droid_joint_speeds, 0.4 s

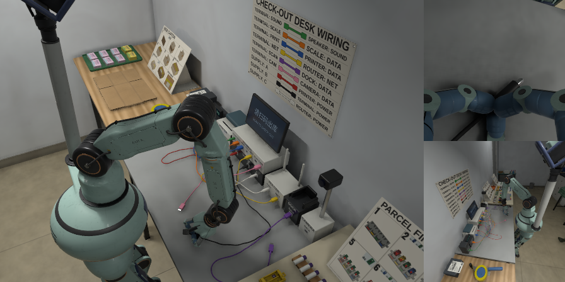R joints 42 52 116 13 40 -121, 231 -182 4, -30 41 -86, 44 86 25, 2, tips 0 -8 132, 7 4 128, -8 7 132. Torso joints 322. Base. Camera -78 -919 1112, 36 68 -63, 88 -47 0

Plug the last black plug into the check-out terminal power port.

[0.00, -0.12, 0.05, -0.02, 0.07, 0.02, 1.00, 0.000, 0.000, 0.000, 0.002, 0.000, 0.002, -0.002, 0.001, 0.003, 0.000, 0.000, 0.000, 0.000]
